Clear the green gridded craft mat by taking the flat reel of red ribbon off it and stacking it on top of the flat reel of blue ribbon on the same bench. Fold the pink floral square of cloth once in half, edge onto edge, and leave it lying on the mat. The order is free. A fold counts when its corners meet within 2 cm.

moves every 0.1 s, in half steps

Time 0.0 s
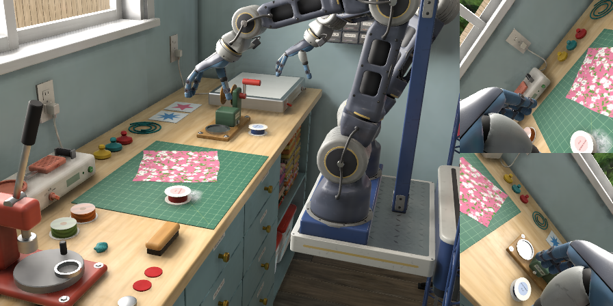C522 R551599673500600500406500533081t513490603i518589604m503590605r489590602e632536610 L488590581500600500594500467080t513510603i518411604m503411605r489410602e586527541

R502498499 L502498499
hold
Li501500500r500509501
Lm501500500r500536496
Li502500500m502500500r502554473
Lr502544457
Lr502521462
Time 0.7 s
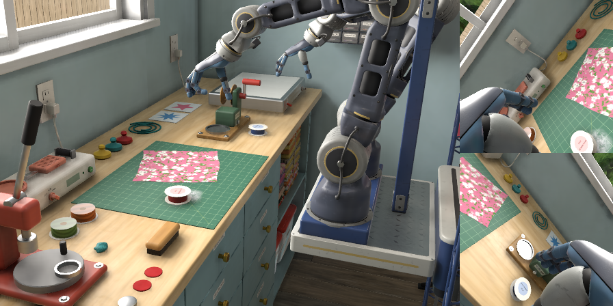C522 R551599673500600500406500533081t513490603i518589604m503590605r489590602e632536610 L488590581500600500594500467080t513510603i520411604m505411605r491463578e586527541

Lr501504480
hold
Lr500500496
Lr500499497
Ri501500500r500491501
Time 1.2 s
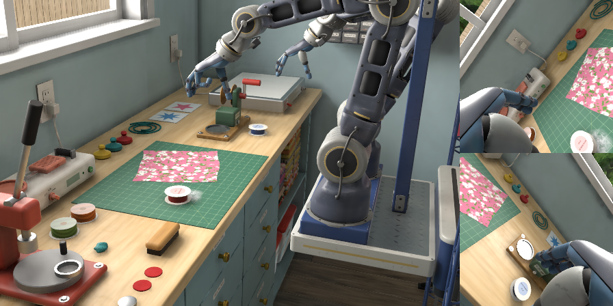C522 R551599673500600500406500533081t513490603i518589604m503590605r489590602e632536610 L488590581500600500594500467080t513511603i520411604m505411605r492467557e586527541

Rm501500500r500464495
Ri502500500m502500500r502446473
Rr502456456
Rr502480460
hold
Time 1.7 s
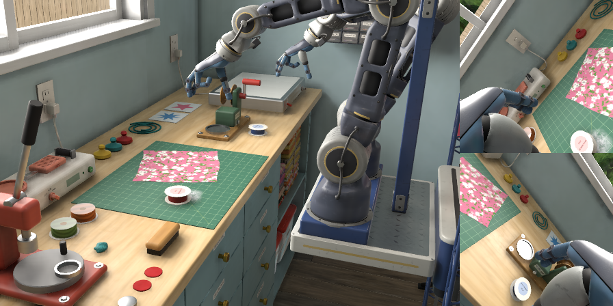C522 R551599673500600500406500533081t513490603i520589604m505590605r491533563e632536610 L488590581500600500594500467080t513511603i520411604m505411605r492466556e586527541

hold
R499500498t500501500i500499500m500499500r500500498 L500500500t500499500i500501500m500501500
R483508496500498500500t500512501i500485501m500488500r500500499 L496510505500498500500t500488501i500515501m500512500
R464516491500496500500t500512501 L490522511500494500500
R443526488500492500500t500514501i500487500m500488500 L484534517500492500500t500486501i500513500m500512500
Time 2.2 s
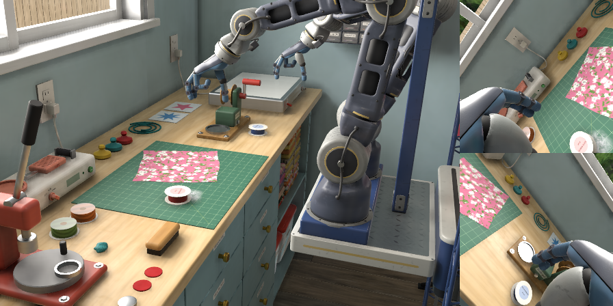C522 R549600672500600500405500532073t513496604i520580606m505583605r491534556e630534612 L487592582500600500595500468073t513504604i520420606m505417605r492466556e584527542

R425532485500490500500t500512500i500489500m500488500 L478542521501488502500t500488500i500511500m500512500
R414538482501488502500t500511500i500495500m500488500 L475550525500488500500t500488500i500505500m500512500
R411540482501488502500t500506500i500495500m500495500 L475552527500488500500t500494500i500505500m500505500
R417538483500490500500t499500500i500499500m500498500 L476548526501488502500t499500500i500501500m500501500
R422534484500490500500t500508499i500495499m500497499r500500499 L477544524501488502500t500492499i500505499m500503499r500500499
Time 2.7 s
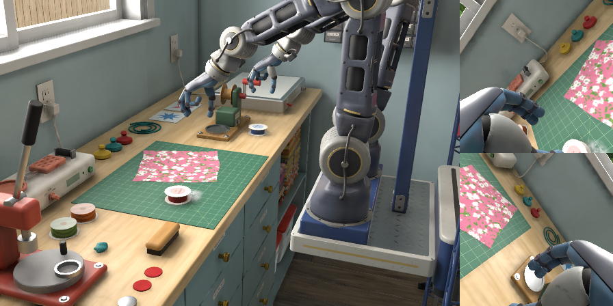C522 R525611668501600500402501522044t513511605i520567605m505568605r491534556e610529623 L480606589500600500598500479044t513489605i520433605m505431605r492466556e571526549

R433528487501492502500t500502500i500498500m500497500 L481538519500490500500t500498500i500502500m500503500
R447520490501494502500t501511499i500494500m500494499r500500499 L485530514500492500500t501489499i500506500m500506499r500500499
R459516490499494503500t500498500i500501500m500499500r501500500 L488524512501494502500t500502500i500499500m500501500
R461516491501494502500m500501500 L488522512501494502500
R461516491501494502500r500500501 L490522511500494500500r500500501
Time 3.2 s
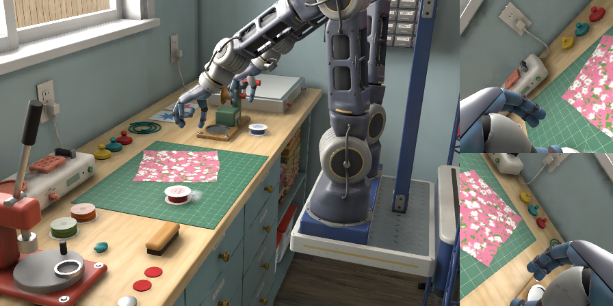C522 R511617665500600500401500516035t513516604i520564605m505564605r492534555e595527628 L475614593499600500599501486035t513483604i520436605m505436605r492466555e560526551

R457518491500494500500e472508538 L490524513500492500500
R454520491500494500500e472512550 L488526515500492500500
R450520488500494500500e467514549 L485526514500494500500
R446522489501492502500e461516547 L485530514501492502500
R432528485501490502500e445524552 L481538519501490502500
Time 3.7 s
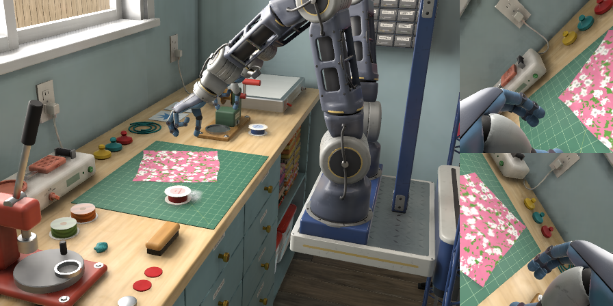C522 R497623663500600500400500509040t512513604i520566605m505566605r492534556e586531640 L471623598499600500600501493040t512487604i520434605m505435605r492466556e550528554

R424534483500490500500e435528552 L479544523500488500500
R434530484500492500500e441526541 L483538518
R452520487501494502500e458522531 L490528513500494500500
R460516489501494502500e470526539 L492524510
R461516491500494500500e477536554 L490524511501496502500
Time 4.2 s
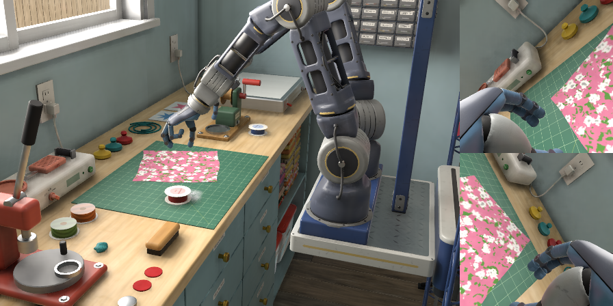C522 R480631660500600500400500502040t512513604i520566605m505566605r492534556e572538652 L466632602500600500600500500040t512487604i520434605m505435605r492466556e538532559

R461518491500496500500e479544565 L490524511
R460522492500496500500e479554572 L492526510
R457524491e476566576 L493530507
R457524491501498502500e476578578 L493530507
R460530492501498502500e475592581 L494532509
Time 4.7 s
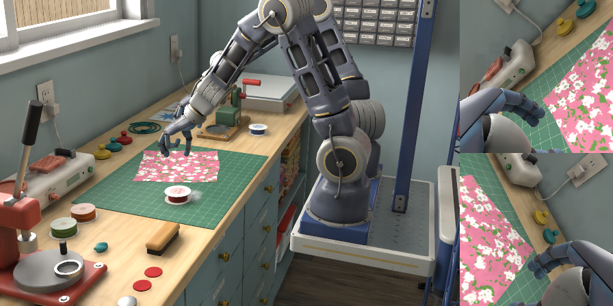C522 R469638657500600500400500499040t512513604i520566605m505566605r492534556e566554671 L463640605499600501600501502040t512487604i520434605m505435605r492466556e531535563

R464542494e473616585 L494536506
R468550494e474638584 L496538505
R482546497e484618562 L499534503
R494536499e492576533 L502526499
R501520497501500502500e497536514 L502512496
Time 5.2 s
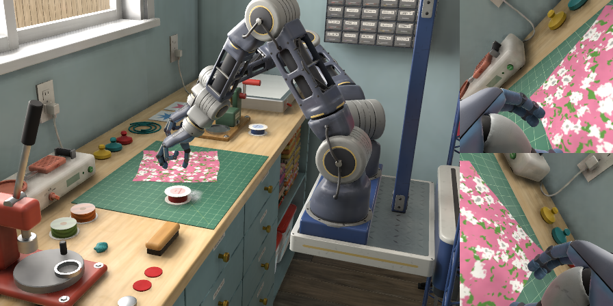C522 R462649657500600500400500498040t512513604i520566605m505566605r492534556e561583689 L462650606499600501600501502040t512487604i520434605m505435605r492466556e524540567

R501506497 L502502499
L502498499
hold
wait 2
R503496498
L502496496
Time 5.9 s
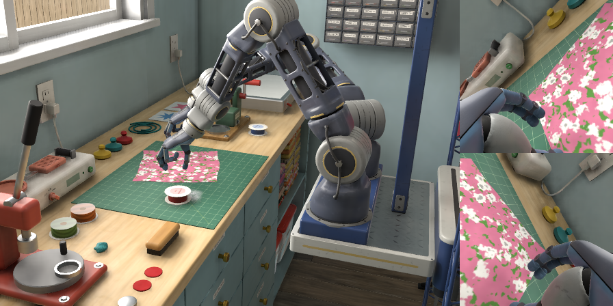C522 R462650656499600500400499498040t512513604i520566605m505566605r492534556e561584690 L462650606499600501600501502040t512487604i520434605m505435605r492466556e524540567

hold
hold
hold
R503506498 L502506499498498501500
R504514500500498500500 L503516501
R504522500 L503522501
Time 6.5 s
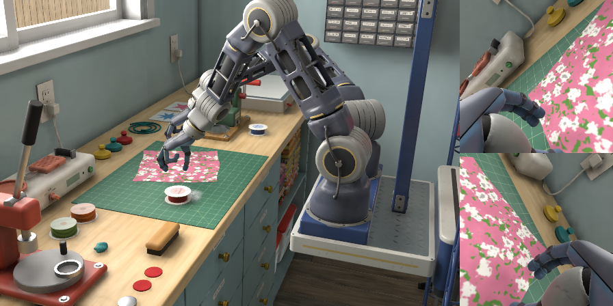C522 R462651656499600500400499498040t512513604i520566605m505566605r492534556e561585690 L462651606499600500600501502040t512487604i520434605m505435605r492466556e523541568

R503524498 L504524500499500498500
R503520498e497522507 L504522500
R502516499e498524508 L502516499
R502510499 L502510499
R502506499 L502506499
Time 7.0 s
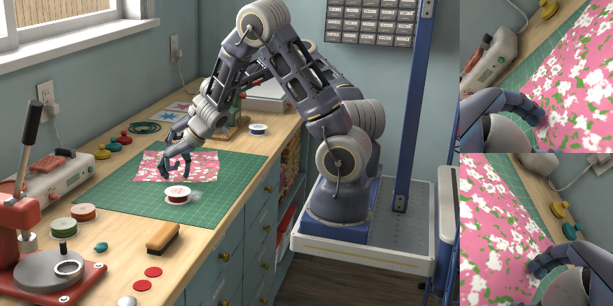C522 R462657656499600500400499497040t512513604i520566605m505566605r492534556e560590691 L463657606500600499600500503040t512487604i520434605m505435605r492466556e519543570

L502502499
hold
hold
R502498499 L502500499
R502502499 L502502499
R502504499 L502504499
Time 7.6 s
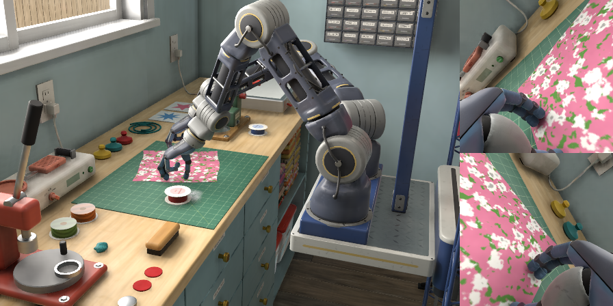C522 R462658656499600500400499497040t512513604i520566605m505566605r492534556e560590692 L463658606500600499600500502040t512487604i520434605m505435605r492466556e519544570

L502504499
R502504499 L502506499
Lm500499501
Li500500501
R502504499t500501501m500500501 Lt501499501
Lm500498501
Rt501501501i500500501
Rt501501500 Li501499500
Rt500506500i500495500m500495500 Lt501494500i500506500m500505500
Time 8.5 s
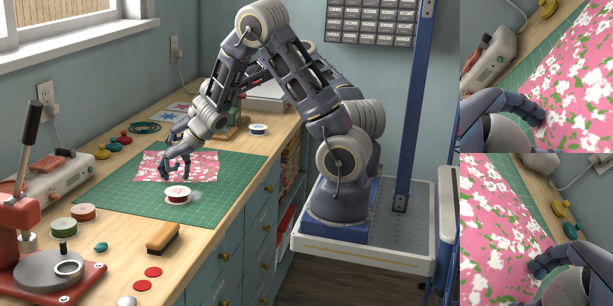C522 R462658656499600500400499497040t512512605i520566606m505565605r492534556e560590691 L463658606500600500600500502040t512487605i520435606m505435605r492466556e519544570

Ri500494500 L503504498
Rm500495500 Lm500505500
Rt501506500i500495500m500495500 Lt500494500i500507500m500505500
Rt501507500i500494500m500495500 Lt500494500i500507500m500505500
R502504499i500494500m500495500 Li500507500m500505500
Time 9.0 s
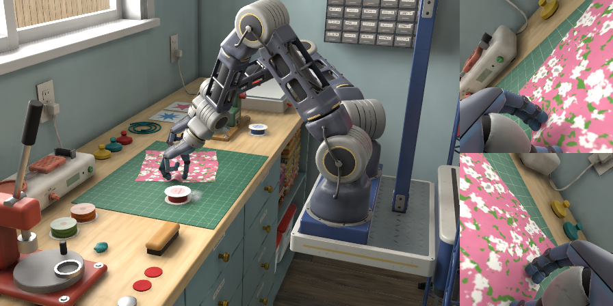C522 R462658656500600500400500497030t512515605i520558606m505558605r492534556e560590691 L463658606500600500600500502028t512483605i520443606m505443605r492466556e519544570

Rt501508499i500494500m500495500 Lt500493500i500507500m500505500
Rt500508499i500494500m500495500 Lt501493499i500507499m500505500
Ri500494500m500495500 Lt501493499i500508499m500505500
Rt500506500i500493500m500495500 Lt500493500i500507500m500505500
Rt500505500i500493500m500495500 L502506499t500495500i500505500m500505500
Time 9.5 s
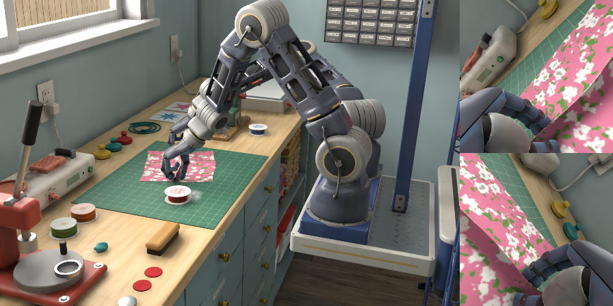C522 R462658656499600500400499497014t512524605i520550606m505550605r492534556e560590691 L463658606500600500600500502012t513476605i520452606m505450605r492466556e519544570

R504506500t500505500i500493499m500495500 Lt500495500i500506500m500505500
Rt500505500i500492499m500495500 L503506498t500493500i500507499m500505500
Rt500506500i500493499m500495500 Lm500505500
Rt500506500i500494499m500495500 Li500505499m500505500
Rt500507500m500495500 L501506497t501498499m500505500
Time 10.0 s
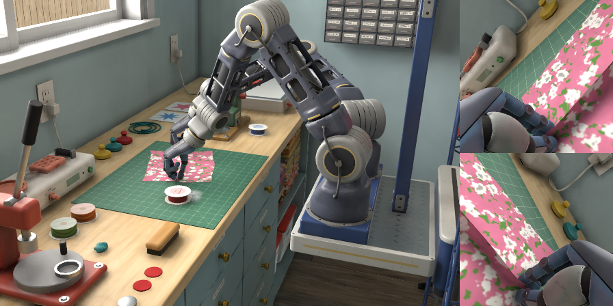C522 R462658656499600500400499497001t512528605i521541605m505543606r492534556e560590691 L463658606500600500600500502001t512472606i521459605m505458606r492466556e519544570

R502504499t500504499i499498499m500498499 Lt501490498i499503499m500503499r500500499
Rt501514496i498495498m500494497r500500499 Lt502481494i497506497m499506496r500500498
Rt502522492i496491496m499490495r500500497 L503504498t503473490i496509496m499508494r500500497
Rt503527489i495489495m499488494 Lt503473489i496511495m499510494
Lr500500498
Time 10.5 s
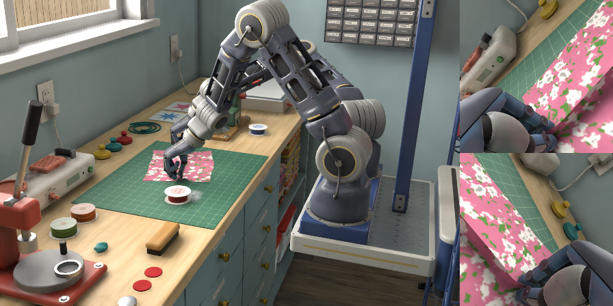C522 R462658656499600500400499497000t512529606i520539605m505541606r492534554e560590691 L463658606500600500600500503000t513470605i521460605m504460605r492466554e519544570

Rr500500498 Lr500500498
Rr500500498 Li500512495r500500498
Rr500500498 Lr500500498
Rm500490494r500500498 L502506496r500500498
Ri495491496r500500498 Lr500500498
